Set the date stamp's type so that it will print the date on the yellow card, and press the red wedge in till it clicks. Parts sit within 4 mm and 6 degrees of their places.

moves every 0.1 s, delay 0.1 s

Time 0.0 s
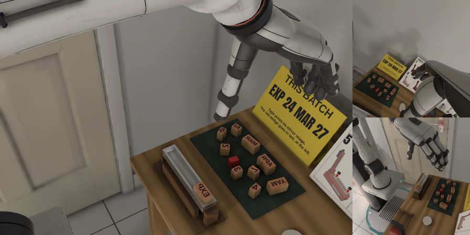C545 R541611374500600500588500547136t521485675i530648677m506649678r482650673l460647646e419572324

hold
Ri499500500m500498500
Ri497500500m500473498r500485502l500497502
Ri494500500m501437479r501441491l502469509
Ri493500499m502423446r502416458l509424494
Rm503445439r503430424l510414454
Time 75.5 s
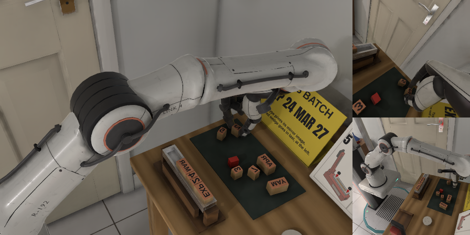C545 R543685426500600499433501574005t521546676i522584678m509561597r486557586l470557578e481605356

R499493499
R499487499m500500496r499501496l500501497
R500481499
R500479500500501500500m500501497r499501497l500501497
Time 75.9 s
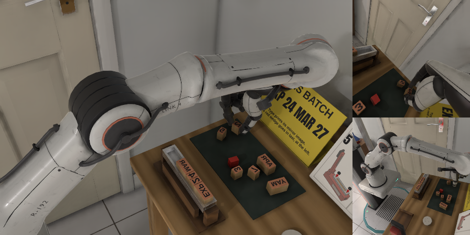C545 R543682426500600499433501574006t521546676i522584678m510562592r486558582l469559574e480604356

R499480499500503500500m500502498r500502498
R497483498500506500500
R496485496500509500500
R493487493500512500500m500501499r499502499
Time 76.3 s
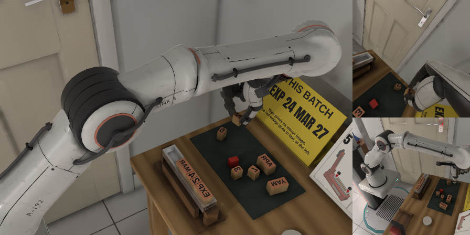C545 R542674426500600499438501578006t521546676i522584678m510564590r486560580l469559572e478601355

R490488490501515500500
R488488487501516500500
R485489486500516500500
R482490485500517500500
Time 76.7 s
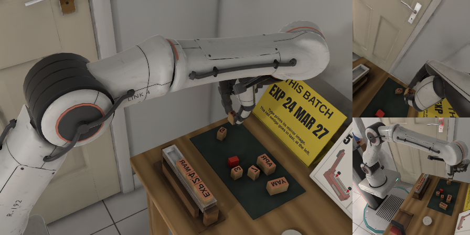C545 R538669421500600499457501590007t521546676i522584678m510564589r485561579l469560572e469591348

R482491484500517500500
R482492482501516499500
R482492482500516499500
R483492482500517500500
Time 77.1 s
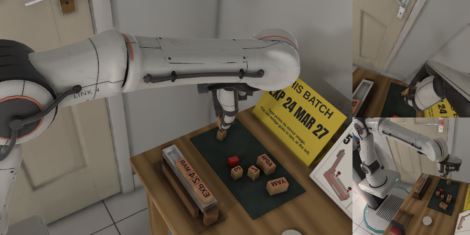C545 R530666415500600500481500598007t521546676i522584678m510564589r485561579l469559572e455580340

R484495484500517500500
R484498485500517500500
R485498487500516500500
R486498487500516500500
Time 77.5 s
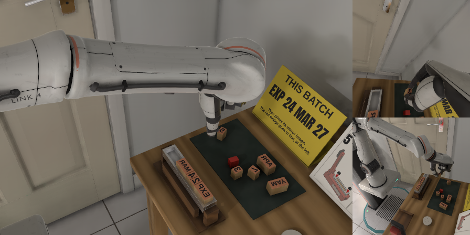C545 R524665410499600500504500600007t521546676i522584678m510564589r485561579l469559572e440574332

R484499486500516499500
R483500486499517499500
R483499486499517500500
R485499486499516500500
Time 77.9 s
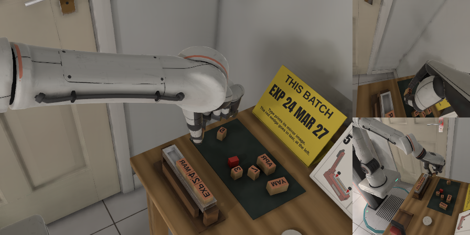C545 R516665404500600500532500595007t521546676i522584678m510564589r485561579l469559572e426571325

R485499487500516500500
R485498489500516500500
R486498490499516500500
R488499490499517500500
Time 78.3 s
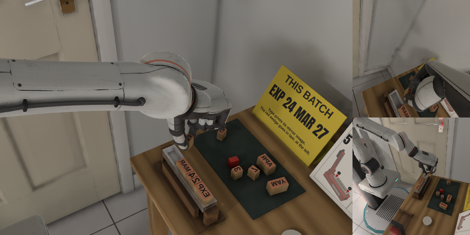C545 R510664399499600501555500584007t521546676i522584678m510564589r485561579l469559572e413571318

R490499491499517499500
R492499492499516499500
R494500494499516500500
R496501496499515500500
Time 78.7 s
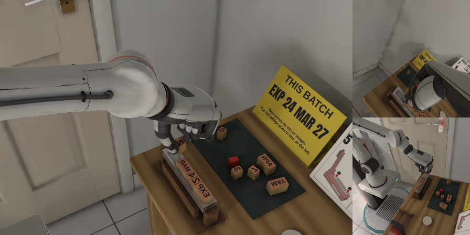C545 R506664395500600501574500567007t521546676i522584678m510564589r485561579l469559572e404573312

R498501497499513500500
R499503497499511500500
R499505497499508500500
R499506498500505500500
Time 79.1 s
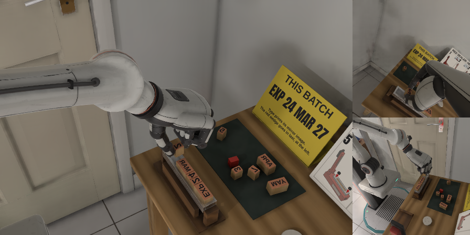C545 R505665394500600500586500551007t521546676i522584678m510564589r485561579l469559572e403573309

R499507498
R499506498499500500500
R499504498
R500502499
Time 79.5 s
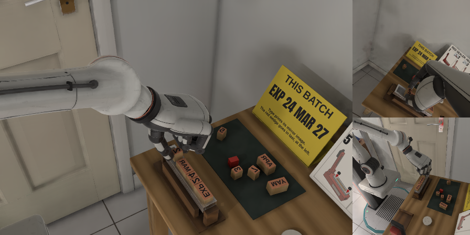C545 R505668394500600500587500549007t521546676i522584678m510564589r485561579l469559572e403573309

hold
hold
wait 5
R501501499500501500500
R501502498
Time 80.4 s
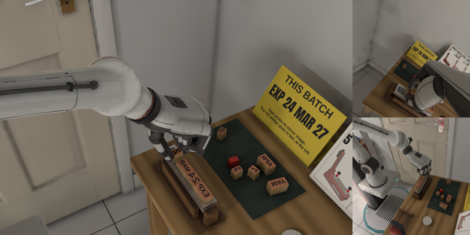C545 R505669394500600500587501549007t521546676i522584678m510564589r485561579l469559572e404573309

R502502498500501500500
R502501499500502500500
R501501499
hold
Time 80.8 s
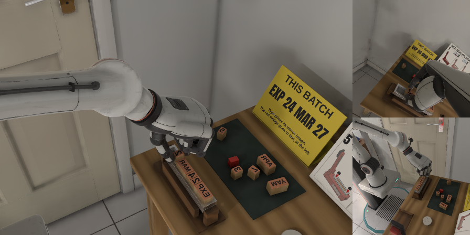C545 R506670393499600500588501547007t521546676i522584678m510564589r485561579l469559572e404573309

hold
hold
R501501500
R501502500
R500503499
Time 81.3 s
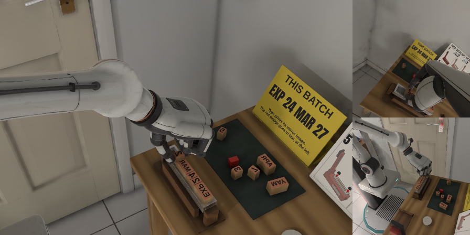C545 R506670393500600499588501547007t521546676i522584678m510564589r485561579l469559572e404573309

R500504499
R501503499
R501503499
hold
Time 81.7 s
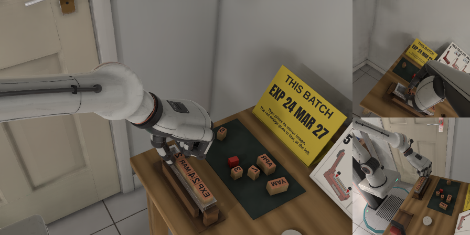C545 R506672393500600500588501547007t522546676i522584678m510564589r485561579l469559572e405573310

hold
R500501498
hold
hold
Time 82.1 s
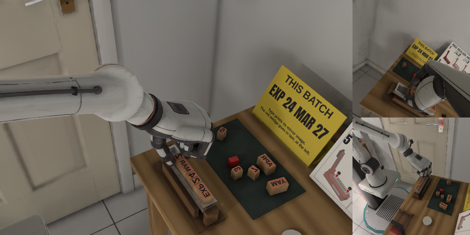C545 R506672393500600500588501547007t522546676i522584678m510564589r485561579l469559572e405573310

hold
R500501498
hold
R501501499
hold
R500501499
hold
Rt501508498i501493498
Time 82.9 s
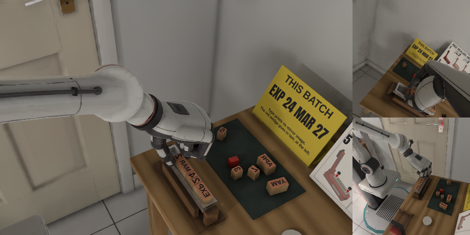C545 R506672393500600500588500547007t522546676i522584678m510564589r485561579l469559572e405573310

Rt500503499i500498499
Rt500499500i500501500l500500501
Rt500499500i500501500l500500501
Rt500498500i500502500l501500500
Rt500498500i500502500l501500500
Rt500494500i499507500m500499502r500499502l501499501
Ri499508500m499501505r500500505l500500504
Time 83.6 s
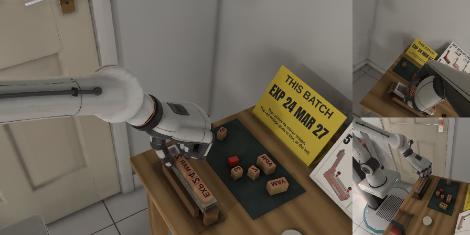C545 R506673393500600500588501547011t522543677i523586678m510564589r485561579l469560572e405573310

R500500499t500498500i499508500m499499507r500498505l500498505
Ri499502500m499498511r500497509l501497508
Ri500499500
Rm500501505r500501505l501500504
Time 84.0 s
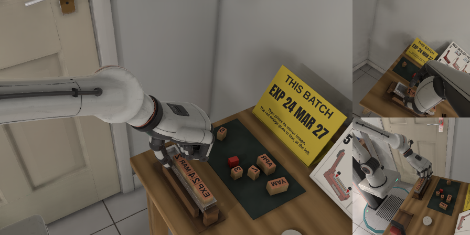C545 R506673393500600499588501547018t522539677i522596678m509563597r485559586l469557578e405573310

Rt499500500i500498500m500500503r500500503l501500502
Rm500500503r500500503l501500502
hold
R500499500m500500502r500499502l501499502
R500496500
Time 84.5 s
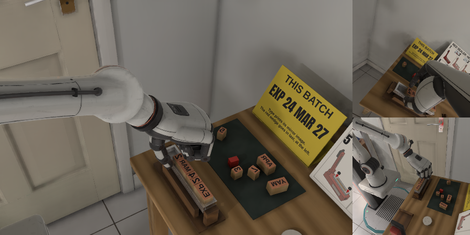C545 R506673393500600499588501547017t521540677i522594678m509562604r486558593l470556584e405573310

R500493500
R500489500
R501486500
R501486500
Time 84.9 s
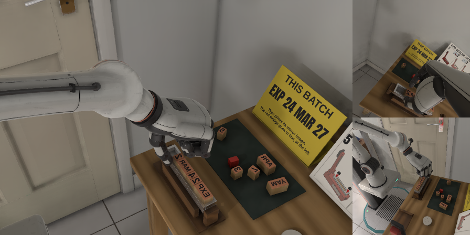C545 R506669393500600500588500547017t521540677i522594678m509562605r486557594l470555585e404573309

R501488500
R505493500500502500500
R511496500500505500500
R517499500500509500500
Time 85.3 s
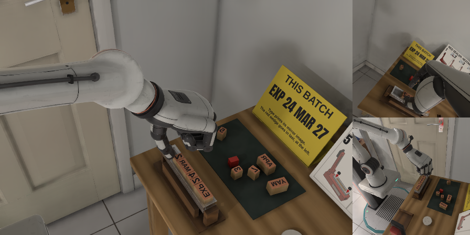C545 R508665393500600500589500545017t521540677i522594678m509562605r486557594l470555585e404573309

R521500500500511500500t500501500i500499500
R526499501500514500500
R528499501500516500500
R527499501500517499500t500501500i499499500
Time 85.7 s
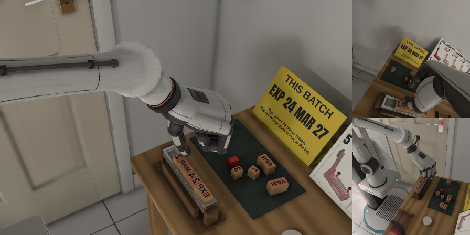C545 R518665393499600500596501527016t521540677i522593678m509562605r486557594l470555585e410572314

R525499501500518499500
R522500501499518499500t500504499i500495499m500500499r500500499l500501499
R521501501499517499500t500501500i500498500m500500501r501500500l500501500
R521502501499517499500r501500500
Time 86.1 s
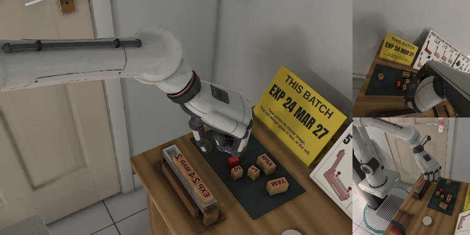C545 R528665394498600501600502504014t521542676i521592678m509562605r486557594l470555585e419571322

R521504500500518499500r500500501
R521507500500518499500t500499500r499500500
R521509499499517499500m499500500
R519510499499517499500
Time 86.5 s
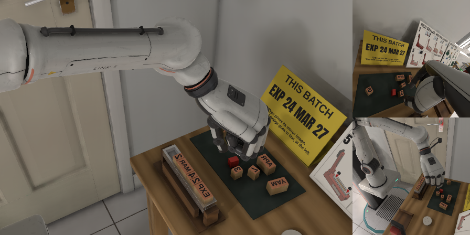C545 R539667394499600501597501475013t521542676i521591678m509561606r486557594l470556585e429572330

R517509500499517499500
R516509500499517499500
R515509500500518500500i500500499
R511510499500518500500i501500499m499500500
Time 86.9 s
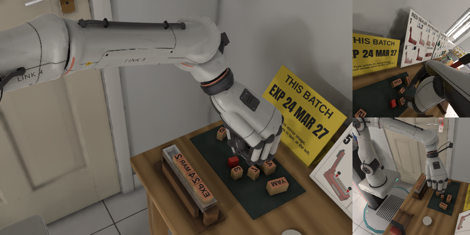C545 R547671394500600501587501451013t521541676i522591678m508561606r486557594l470556585e439574339

R508509499499516500500i501501500
R506511499499514500500
R505512499500512500500m499500500
R502512498500509500500
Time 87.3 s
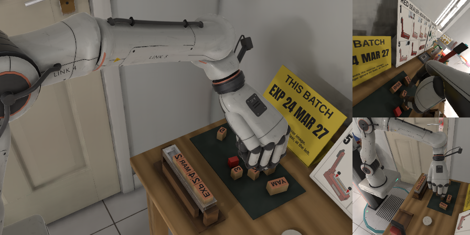C545 R551676394499600500573501431014t521541676i523591678m508562606r486557594l470556585e447579346

R501509498500506500500m499500500
R500505498500503500500i501500500m498500500
hold
Ri501500500
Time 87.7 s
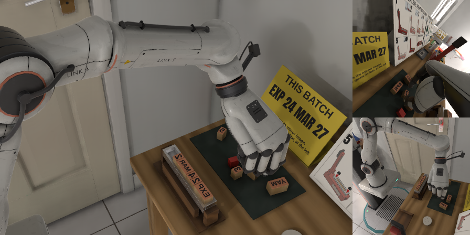C545 R551680393499600500567501426013t521541676i524591678m506562606r486557594l470556585e451581349

hold
Ri500501500m499500499
R499501500500502499500i500501500m498500499
R498504500500503499500
R499506500500503500500i501501500
R499506500500503500500m498500500
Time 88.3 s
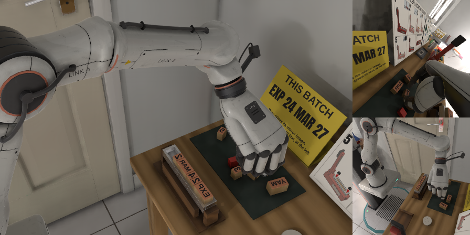C545 R551681394500600500565500424013t521541676i526590678m504562606r486557594l470556585e451581350

R500507500i501501500
R499507499m498500500
R499505499i501502500m498500500
R499503499
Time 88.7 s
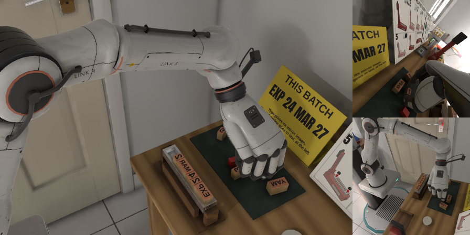C545 R551685394500600500563500422013t521541676i528589678m503562606r486557594l470556585e452582351

Ri501502500m498499500
Rm498499500
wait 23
Rr499500500
hold
hold
hold
